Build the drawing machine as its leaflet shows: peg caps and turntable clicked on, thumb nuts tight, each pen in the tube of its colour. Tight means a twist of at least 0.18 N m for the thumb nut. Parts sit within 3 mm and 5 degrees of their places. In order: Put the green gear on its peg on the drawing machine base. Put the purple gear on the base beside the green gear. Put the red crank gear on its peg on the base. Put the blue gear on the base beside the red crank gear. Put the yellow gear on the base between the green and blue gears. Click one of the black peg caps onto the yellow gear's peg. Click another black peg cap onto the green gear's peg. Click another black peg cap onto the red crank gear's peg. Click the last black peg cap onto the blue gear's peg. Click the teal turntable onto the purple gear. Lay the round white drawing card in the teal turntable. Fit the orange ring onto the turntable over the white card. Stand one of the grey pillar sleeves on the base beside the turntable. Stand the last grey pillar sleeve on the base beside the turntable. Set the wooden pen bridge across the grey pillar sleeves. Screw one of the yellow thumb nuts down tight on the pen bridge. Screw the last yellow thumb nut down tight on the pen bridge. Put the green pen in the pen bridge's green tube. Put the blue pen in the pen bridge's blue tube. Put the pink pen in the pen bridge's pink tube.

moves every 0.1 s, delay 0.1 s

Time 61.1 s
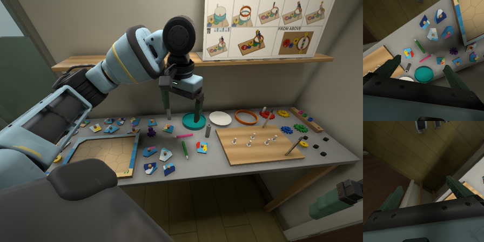C541 R569569258500600501419500559110e618548210 L499569336500600500419500559110e430546337 E536541

hold
E489494
E464479
E433460
E409446
E405443
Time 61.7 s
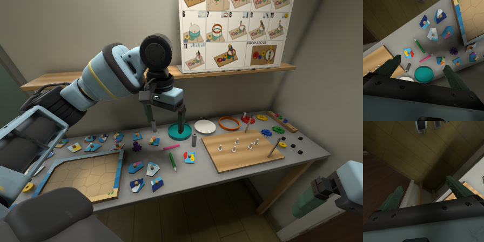C533 R561571272500600501408500539110e620551236 L475572332500600500408500539110e407549317 E522533

E423454
hold
hold
hold
hold
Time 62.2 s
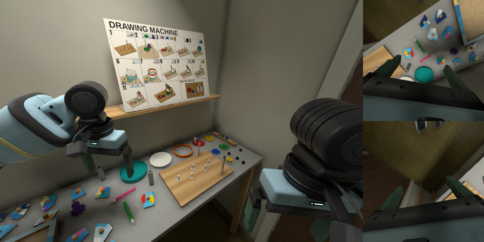C524 R547575286500600501401500513110e614554267 L449575321500600499401500513110e387552289 E507524

hold
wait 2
R500498500 L500498500
R500492500e500492499 L500491500e500493499
R500483500e499484498 L500483500e501484498
R500478500501500500500e499478497 L500478499501500500500e501478497
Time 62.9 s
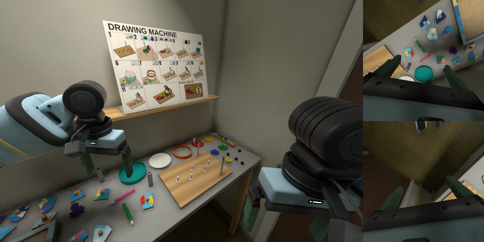C524 R547574287500600501401500513110e613555268 L449575322500600500401500513110e388554290 E507524

R500478500e500478497 L500478500e500477497
R500483500e500482497 L500482500500500500500e501481498
R500491500499500500500e500490498 L500491500499500500500e501490499
R500498500 L500499501
hold
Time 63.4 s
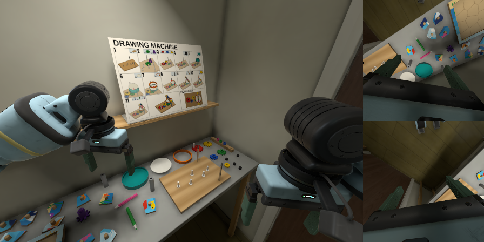C524 R547575289500600501401500513110e614555269 L449576324500600499401500513110e388553291 E507524

R500500500
hold
hold
B501499503
B503498512
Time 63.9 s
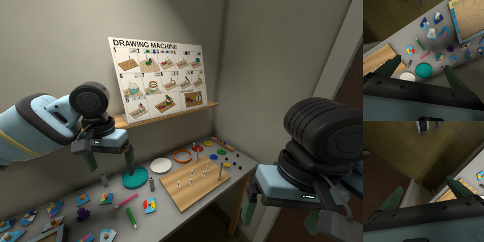C524 R547575289500600501401500513110e614555268 L449576324500600500401500513110e389553291 E507524

B506497525
B510495537
B513493547
B516492556
B518491564
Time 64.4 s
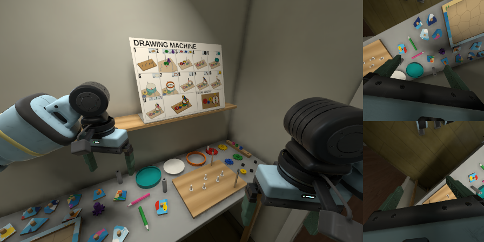C524 R547575289500600501401500513110e614555265 L449576324500600500401500513110e390553293 E507524

B519491571
B520491575
B521490577
B521490577
B520490575
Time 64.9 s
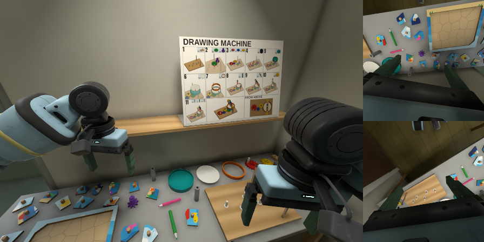C524 R547575289500600501401500513110e615555265 L449576324500600500401500513110e390553293 E507524

B519491570
B517491564
B515492558
B513494548
B510495537
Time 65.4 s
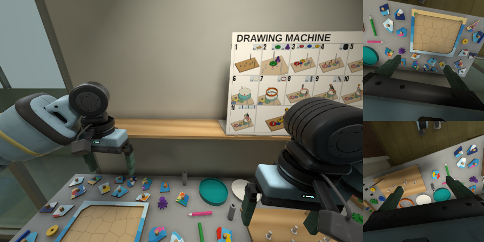C524 R547575289500600501401500513110e613555269 L449576324500600500401500513110e388553291 E507524

B507496525
B503498514
hold
hold
hold
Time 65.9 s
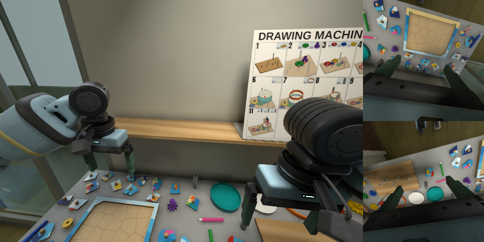C524 R547575289500600501401500513110e614555269 L449576324500600500401500513110e388553291 E507524

hold
hold
hold
E498501
E483507
E456519
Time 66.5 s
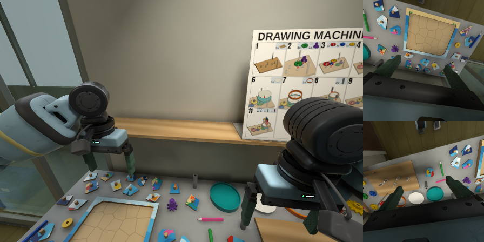C525 R545575291500600501400500509110e612554273 L445575323500600499400500509110e386553287 E505525

E423534
E393548
E370558
E360563
E362562
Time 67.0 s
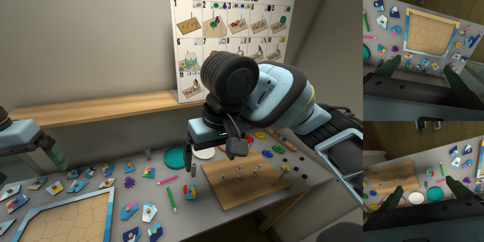C539 R506570307499600501410500456110e572549326 L404570283500600499410500456110e372547221 E474539

E378555
E404543
E440527
hold
hold
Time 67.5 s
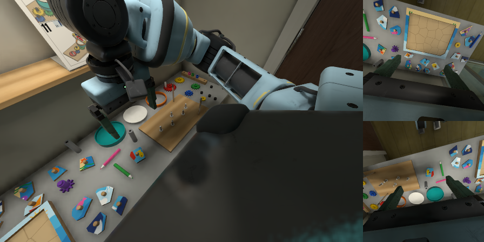C551 R469565304499600500441500419110e519545352 L391566234500600500441500419110e390543165 E446551

hold
hold
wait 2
R504504510500499500460e513497505
R509509522500499500460e530494511
R514513533500498500460e543490513
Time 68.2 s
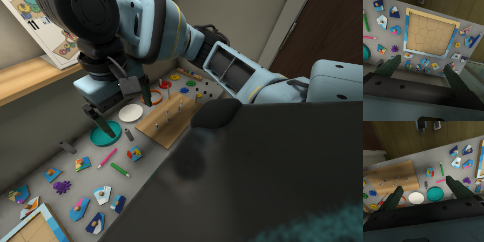C551 R470567308499600500442500418094e524544354 L391566233500600500442500419110e391543164 E445552

R517516541500497500460e550486511
R518518544500497500460e552487508
R518518545500497500470e548498505
R518518546500497500500e543506502
R518518545500497500500e536507499
